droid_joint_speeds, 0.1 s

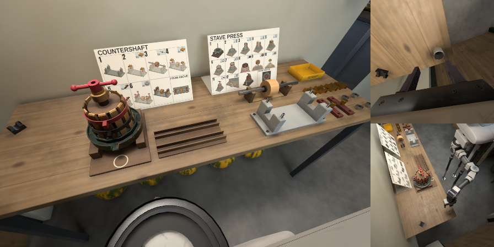R joints -93 97 84 74 97 92 118, 587 558 994, 3 23 -97, -99 14 0, 63. Torso joints 630. Base. Camera 245 -20 1418, 63 -17 -76, -26 -96 0

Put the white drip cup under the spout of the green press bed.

[0.04, -0.26, 0.25, -0.29, 0.26, -0.32, -0.15, 0.42, 0.001, 0.000, 0.000, 0.00]
